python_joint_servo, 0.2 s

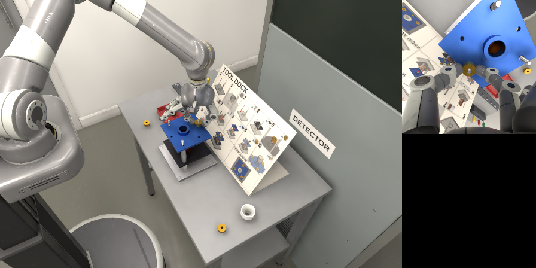R joints -53 63 -66 112 51 70 155, 561 25 999, 0 0 -100, -74 67 0, 22, tips 0 -24 175, 30 126 155, 0 21 178, -30 124 158. Torso joints 915. Base. Camera 211 -651 1792, 31 58 -75, 88 -48 -1
arm.servo_j([-0.916, 1.092, -1.150, 1.954, 0.889, 1.220, 2.701])
arm.gripper.move(0.022)
arm.move_thumb(0.000, -0.024, 0.175)
arm.move_index(0.030, 0.126, 0.155)
arm.move_middle(0.000, 0.021, 0.178)
arm.move_ring(-0.030, 0.124, 0.158)
torso.move(0.915)
base.move(0.000, 0.000, 0.000)

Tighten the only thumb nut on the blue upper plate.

arm.servo_j([-0.915, 1.091, -1.148, 1.953, 0.887, 1.219, 2.695])
arm.gripper.move(0.007)
arm.move_thumb(0.000, -0.016, 0.173)
arm.move_middle(0.000, 0.009, 0.173)
arm.move_ring(-0.030, 0.126, 0.156)
